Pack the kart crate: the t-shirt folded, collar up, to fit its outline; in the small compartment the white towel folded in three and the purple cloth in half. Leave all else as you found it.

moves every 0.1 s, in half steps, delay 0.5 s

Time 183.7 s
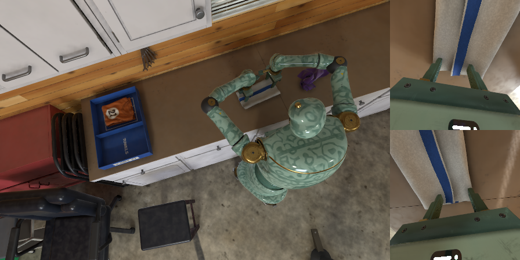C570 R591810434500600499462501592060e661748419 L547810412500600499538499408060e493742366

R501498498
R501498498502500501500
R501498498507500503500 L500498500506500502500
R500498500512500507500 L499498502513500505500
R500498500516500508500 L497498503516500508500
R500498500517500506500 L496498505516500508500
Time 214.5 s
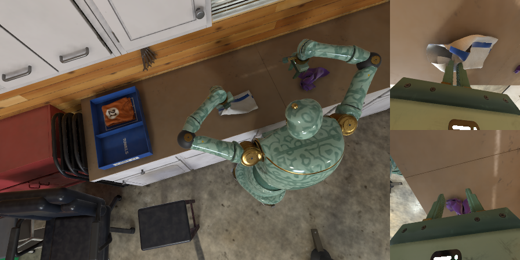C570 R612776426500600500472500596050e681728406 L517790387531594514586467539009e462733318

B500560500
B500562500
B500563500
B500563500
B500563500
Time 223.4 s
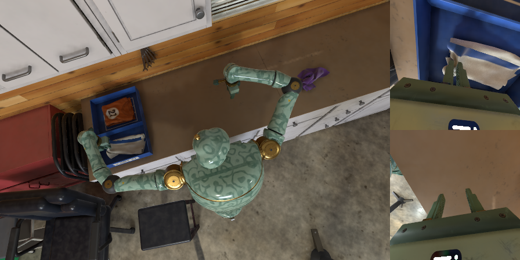C570 R523776400500600500472500596050e592728379 L329800330503600501596497528008e368752270

L499516504499500502500
L499518504
L501518503
L502516501501500503500
L502514501
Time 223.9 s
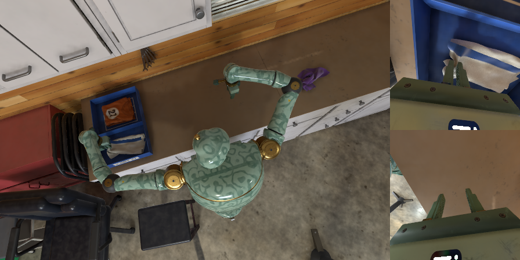C570 R523776400500600500472500596050e592728379 L328804331502600501596497528008e368752271

L502512501
L502512501
L502508501499500502500
L501502498
hold
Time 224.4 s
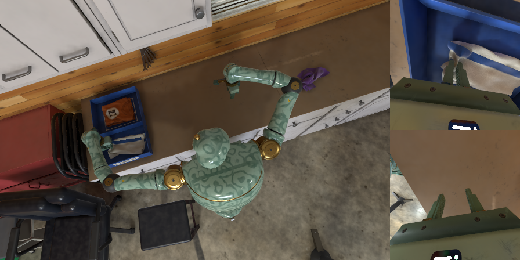C570 R523776400500600500472500596050e592728379 L328808332501600500596499528008e368753271

hold
hold
hold
hold
L500500500
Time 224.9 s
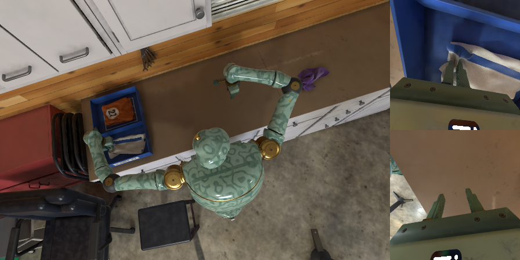C570 R523776400500600500472500596050e592728379 L329810332500600500596500529008e368753271

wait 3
L496504499500500500510
L494508498500500500512
L494506498
L496500499500500500507
L497500497
L496500499500500500507
L494498498
L494498498500500500506
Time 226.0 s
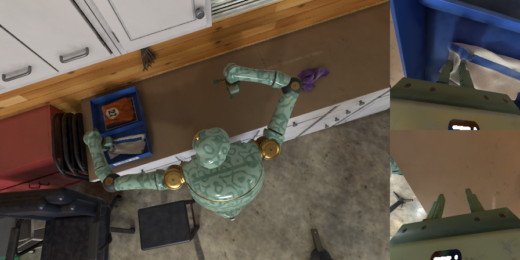C570 R523776400500600500472500596050e592728379 L328811332500600500596500528020e368753272

hold
L496500499500500500504
L496498499
L497498497
L499496497
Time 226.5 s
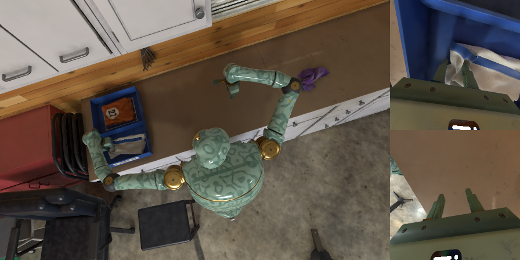C570 R523776400500600500472500596050e592728379 L326811331500600500596500528040e368753272

L501492498
L500488500
L500484500
L502478501
L503474499
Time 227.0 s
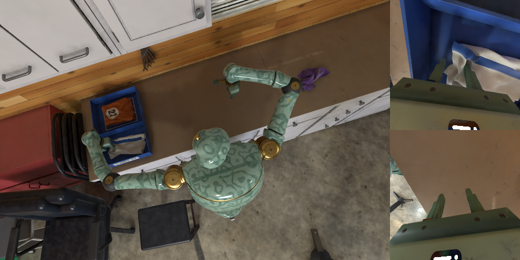C570 R523776400500600500472500596050e592728379 L325811331500600500596500528044e368753273

L504468500501500498500
L507462503
L514454508501500496500
L521448508502500494503
L524446509502500494500
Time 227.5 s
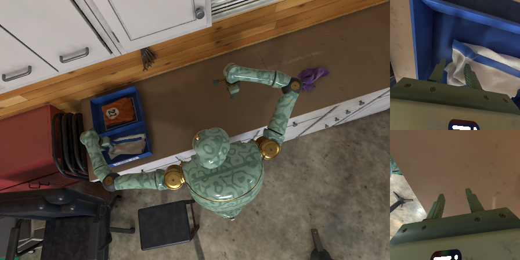C570 R523776400500600500472500596050e592728379 L326806331500600500596500528044e368752272

L526448510502500494507
L529452513
L530454516501500498504
L534458517502500501500
L536460518504500501504
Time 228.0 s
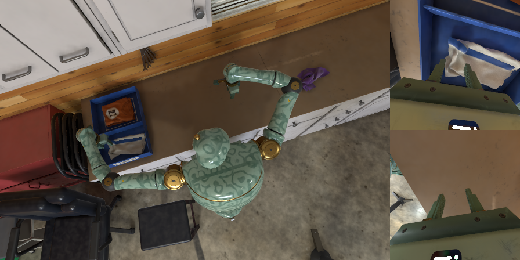C570 R523776400500600500472500596050e592728379 L330795333504600502596496528047e368750273

L536466518e504484501
L533470519502500501500
L522480510
L509492504
hold
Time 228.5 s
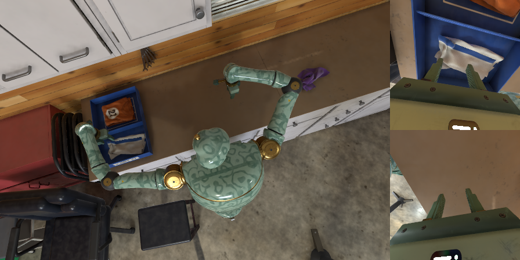C570 R523776400500600500472500596050e592728379 L338783337504600504596495528060e368748273

hold
L500506489500500500503
L500514478497500501506
L500518472
L501520470497500501504
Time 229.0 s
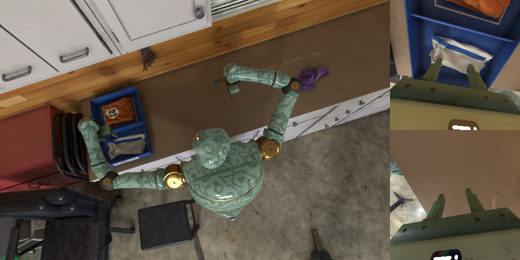C570 R523776400500600500472500596050e592728379 L342779339504600504596495528060e368745274

L501524470496500500500
L501526468495500502503
L501528468
L503530469499500502503
L503530469499500502500
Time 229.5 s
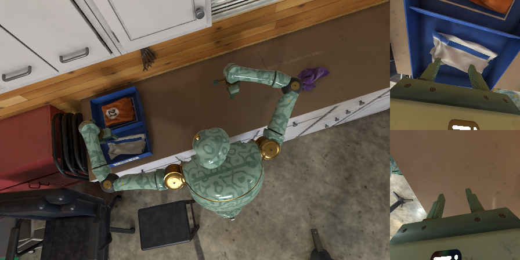C570 R523776400500600500472500596050e592728379 L342783335503600503596496528070e368749270

L504530472
L503528475
L504526478499500502504
L503524480
L504520484
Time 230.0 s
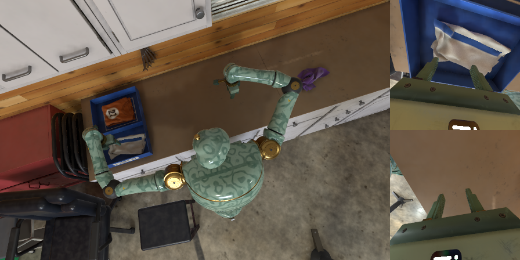C570 R523776400500600500472500596050e592728379 L343790327501600501596499528076e369755262

L502512490
L501504496
hold
hold
L501504498
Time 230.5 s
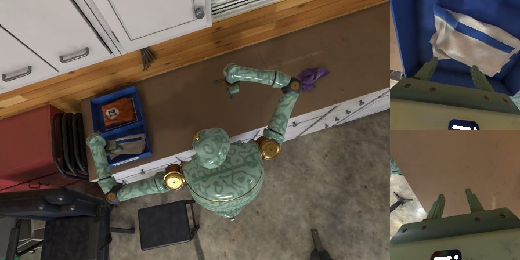C570 R523776400500600500472500596050e592728379 L343797321500600500596500528080e371760257

L501510498500498500500
L500516500500496500500
L500516500500496500500
L500518500500496500500
L501520498500496500500
L501522498500496500500
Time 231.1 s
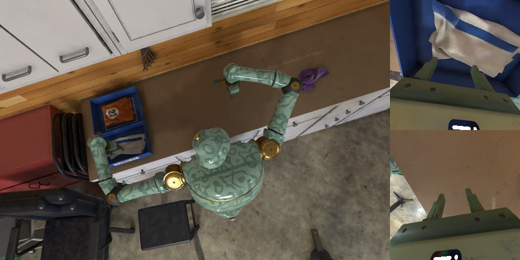C570 R523776400500600500472500596050e592728379 L343798321500600500596500529080e371760256

L501522498500494500500
L500522500e503510499
L498522499500496500500
L500520500502496501500
L501518498502494501500
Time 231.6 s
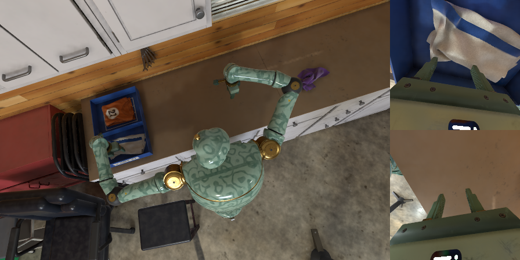C570 R523776400500600500472500596050e592728379 L343804321500600500595500532080e371761255

L501516498
L501512498500496500500
L500508500
hold
hold
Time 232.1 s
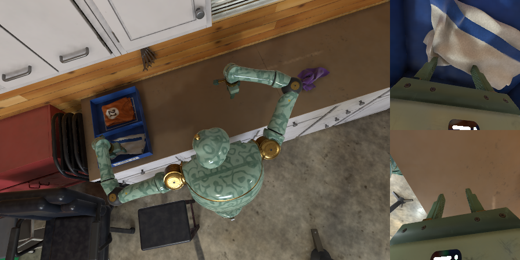C570 R523776400500600500472500596050e592728379 L343810321500600500593500537080e371763255

L501502498
hold
L501504498501500498500
L498506499501500496505
L497504497
L495504496500500500509
L493504495
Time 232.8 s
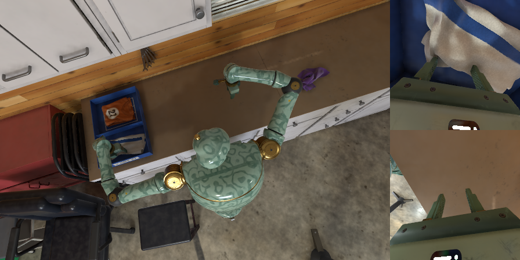C570 R523776400500600500472500596050e592728379 L343811321500600500592500538080e371763255

L493504495499500502507
L491504495
L491504495498500499505
L493504495
L495504496500500500504
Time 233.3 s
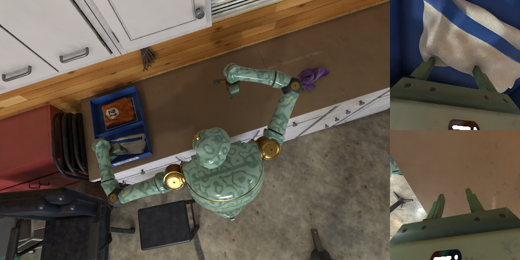C570 R523776400500600500472500596050e592728379 L343812321502600501592498538090e371763255

L493504495
hold
hold
hold
L499496497497500501500
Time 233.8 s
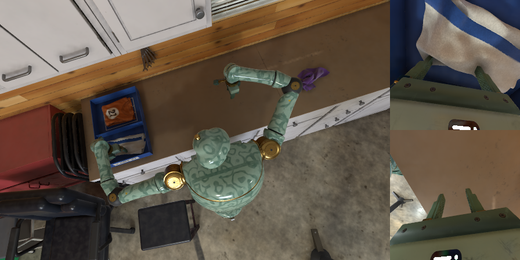C570 R524776400500600500472500596050e592728379 L341812320502600501592498538105e371763255

L498490499497500501497
L498482499499500502500
L500476500
L502470501499500502500
L500468500499502502496
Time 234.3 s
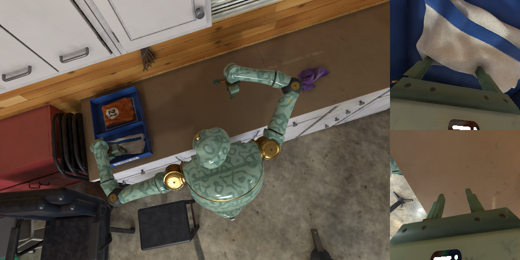C570 R523776400500600500472500596050e592728379 L340811320502600501592498538106e371763255

L497462507499504502500
L496456516500506500495
L495456524500508500500
L494460528500510500495
L495470526500508500500
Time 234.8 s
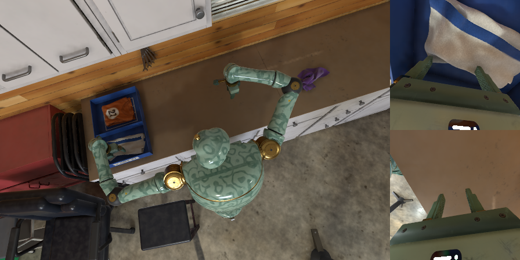C570 R523776400500600500472500596050e592728379 L340805320500600500593500538098e371761255

L496478526500506500495
L496486526500504500500
L496488526500504500497
L497492525
L499496521500502500500
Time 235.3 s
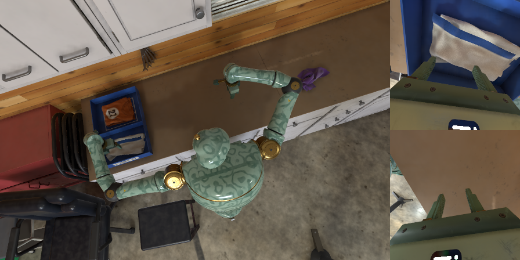C570 R523776400500600500472500596050e592728379 L339795326500600500595500531088e369756262

L499498513
hold
hold
hold
R499502497500504500500 L506490502
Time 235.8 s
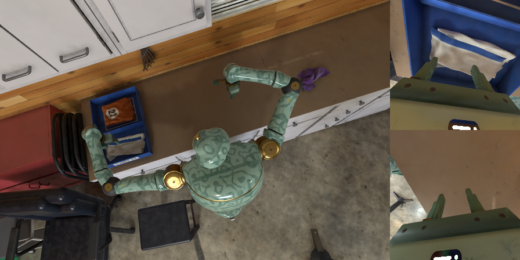C570 R523776400500600500472500596050e592728379 L338793332501600500596500528080e368752268

R495504496500510500500 L511482504500502500497
R494504493500512500500 L517478506500504500500
R494504493500514500500 L521478508500506500500
R494506493500514500500 L524478511500506500500
R494506493500514500500 L527478513500506500496
R494506493500514500500 L531478514500508500500e502486507
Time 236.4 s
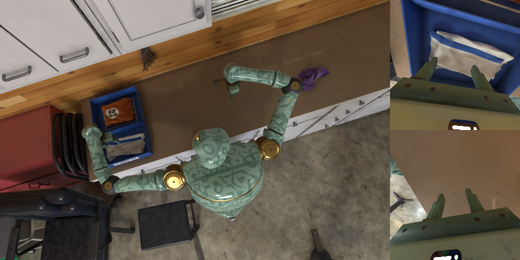C570 R523776400500600500474500597050e592728379 L338792333501600500596499528080e368751269

R494506493500514500500 L535478515500508500500e503484508
R493506491500516500500 L538480519500510500500e501484509
R493508491499516502497 L542484520500512500497e502484511
R492506493501516503500 L543486523500512500500e500486511
R492506493500516500500 L547490522500512500497
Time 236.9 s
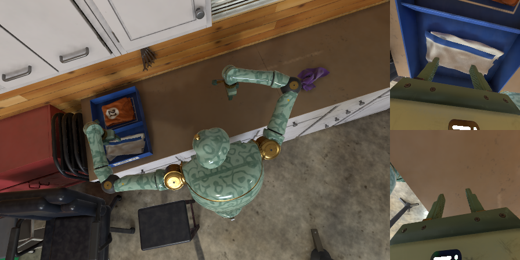C570 R521778398500600500486500599050e590727379 L344786336500600500597500523073e368749270

R492506493500518500500 L553494524501514498500
R492508493500518500500 L558496528501518498497
R493508491500518500500 L564496533500520500500
R493506491500518500500 L573494538500522500497
R492506493500516500500 L579496541501526498500
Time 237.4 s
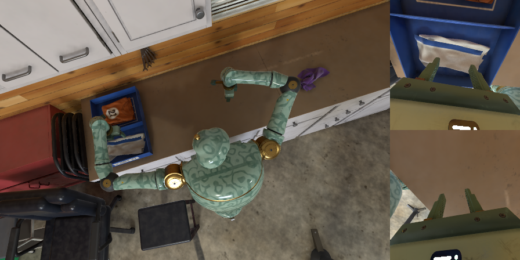C570 R519780396500600500500500600047e589726380 L355782341499600500599501513067e369745273

R490508492500516500500 L584496543501528498497
R491508490499518502500 L586496545501526498500
R493508491499518502500 L587498546500526500497
R492508493500518500500 L588498544501526498500e518468560
R492508493500516500500 L587498542501526498497
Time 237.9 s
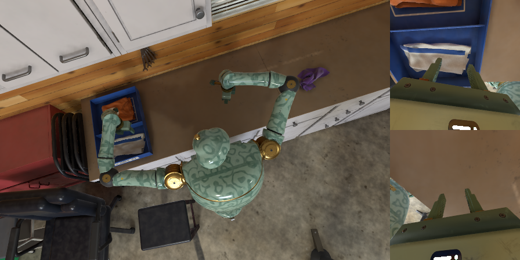C570 R517782395501600500517500599047e587725380 L371781350499600500600501496061e369741280

R492506493502516501500 L583500540501524498500
R493506491502518501500 L582502538501522498497
R493506491500518500500 L580506537501522498500
R492506493500516500497 L578508536503522499500
R492506493500514500500 L576512535502520501500
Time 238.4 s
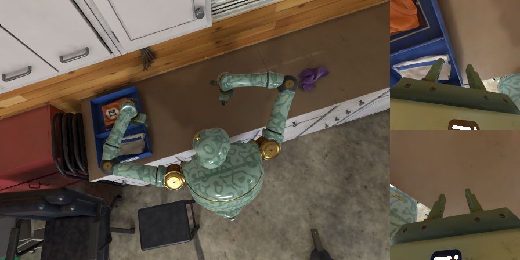C570 R515784393501600500532500595047e585724380 L394780361500600500596500472052e373733295

R492506493499514502500 L577514534500520500495
R492506493499516502500 L575516533501518498500
R494506493500516500500 L573516532501518498500
R495506492500514500500 L570516529503518499500
R494506493500512500500 L568516528503516499496
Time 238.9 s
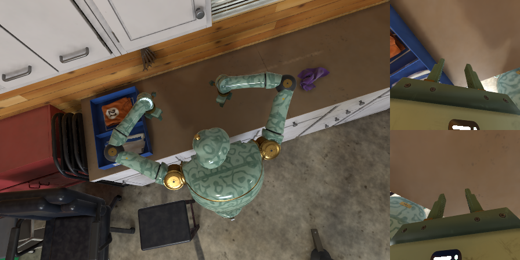C570 R513786391501600500546499589044e583723380 L415782371500600500589500453049e380729310

R494504493500512500500 L563516526500514500500
R494504493500510500500 L557514524500514500500
R498502495500506500500 L536510513
L513504505
hold
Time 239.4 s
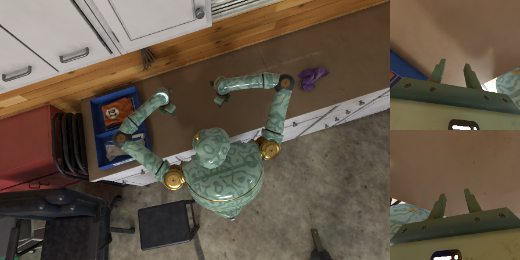C570 R511788389500600500557500582044e581722380 L434786379500600500580500440040e389730325

hold
L501498498
B500498500
B500493500
B500488500
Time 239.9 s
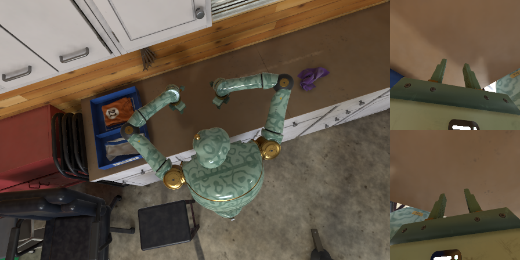C570 R510789389500600500562500578044e580721380 L443789383500600500575500434040e394730331

B500483500
B500477500
B500472500
B500468500
B500463500
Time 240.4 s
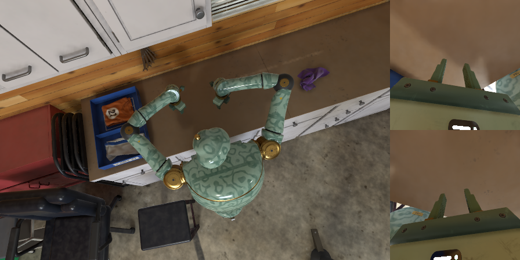C570 R511789389501600500562500578044e582721381 L445789384500600500575500434040e397730332

B500458500
B500454500
B500450500
B500447500
B500443500
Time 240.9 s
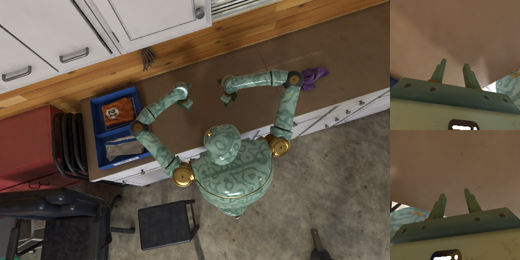C570 R525789393501600500562500578044e597721385 L458789388500600500575500434040e411730336

B500440500
B500437500
B500435500
B500433500
B500432500
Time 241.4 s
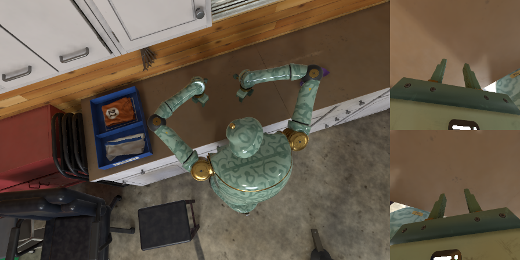C570 R546789399501600500562500578044e616721391 L480789394500600500575500434040e430730342

B500431500
B500430500
B500429500
B500429500
B500430500
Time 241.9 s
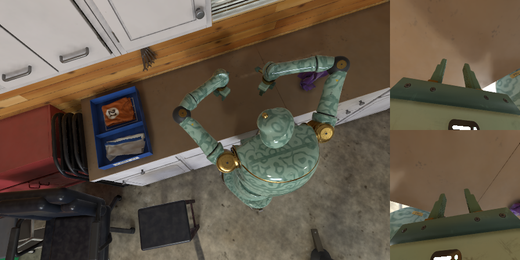C570 R581789410500600500562500578044e655721402 L515789404500600500575500434040e469730353

B500431500
B500432500
B500433500
B500435500
B500438500
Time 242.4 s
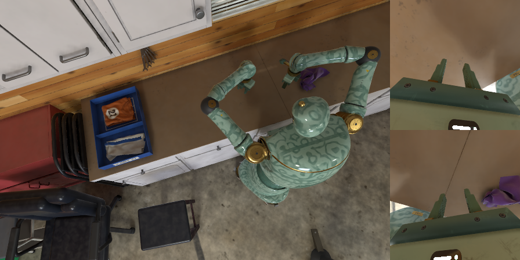C570 R616789420500600500562500578044e690721412 L550789415500600500575500434040e504730363

R498498499 B500441500
B500444500
B500447500
B500450500
B500454500
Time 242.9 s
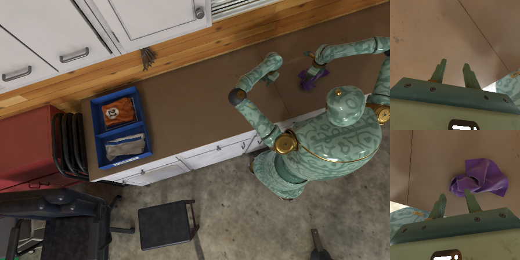C570 R650789430500600500562500578044e722721422 L583789425500600500575500434040e536730373

B500459500
B500464500
B500468500
B500473500
B500478500
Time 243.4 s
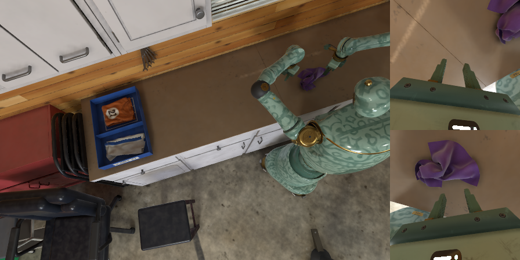C570 R676789438500600500562500578044e748721430 L610789432500600500575500434040e562730381

B500483500
B500488500
hold
hold
hold
